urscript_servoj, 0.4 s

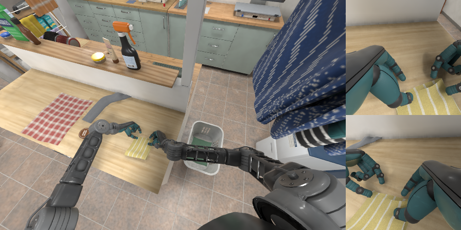R joints 8 29 -50 113 -12 -58 119, 475 -27 26, 34 67 -66, 80 -57 -17, 16, tips 15 25 124, 15 69 125, 7 43 75, -10 40 66. L joints 52 20 -63 60 92 -65 -12, 546 23 30, -55 -24 -80, -62 76 20, 16, tips 15 -25 124, 15 -69 125, 6 -44 74, -10 -40 66. Torso joints 755. Base. Camera 217 -34 722, 42 -26 -87, -52 -86 0
servoj([0.1424, 0.4989, -0.8725, 1.9742, -0.2023, -1.0080, 2.0815]) # right
rq_move(212) # right
set_thumb([0.015, 0.025, 0.124]) # right
set_index([0.015, 0.069, 0.125]) # right
set_middle([0.007, 0.043, 0.075]) # right
set_ring([-0.010, 0.040, 0.066]) # right
servoj([0.9064, 0.3436, -1.0951, 1.0494, 1.6070, -1.1421, -0.2144]) # left
rq_move(213) # left
set_thumb([0.015, -0.025, 0.124]) # left
set_index([0.015, -0.069, 0.125]) # left
set_middle([0.006, -0.044, 0.074]) # left
set_ring([-0.010, -0.040, 0.066]) # left
set_torso([0.755])
set_base([0.000, 0.000, 0.0000])

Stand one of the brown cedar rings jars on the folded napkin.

servoj([0.1681, 0.5230, -0.8629, 2.0091, -0.2745, -1.0520, 2.0265]) # right
rq_move(192) # right
set_thumb([0.015, 0.019, 0.124]) # right
set_index([0.015, 0.075, 0.125]) # right
set_middle([0.007, 0.043, 0.074]) # right
set_ring([-0.010, 0.041, 0.066]) # right
servoj([0.8929, 0.3328, -1.0394, 1.0648, 1.6498, -1.0680, -0.2957]) # left
rq_move(193) # left
set_thumb([0.015, -0.019, 0.124]) # left
set_index([0.015, -0.075, 0.125]) # left
set_ring([-0.010, -0.040, 0.065]) # left
set_base([0.000, 0.000, 0.0001])
